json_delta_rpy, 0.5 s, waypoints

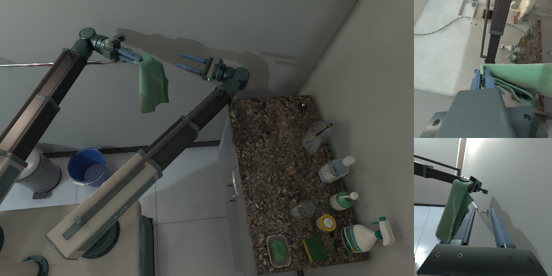R 642 -485 1292, 45 89 -2, 88 -44 19, 36. L 619 -326 1320, -60 -79 10, -26 7 -96, 8. Camera -75 -442 2075, 43 -12 -90, -12 -99 7

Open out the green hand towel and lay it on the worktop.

{"right": {"position": {"x": 8.3, "y": 21.0, "z": 28.8}, "rotation": {"roll": 26.8, "pitch": 30.7, "yaw": 11.2}, "grip": 0.41}, "left": {"position": {"x": -1.3, "y": -1.0, "z": 12.2}, "rotation": {"roll": -2.8, "pitch": 1.9, "yaw": -2.9}, "grip": 0.05}}
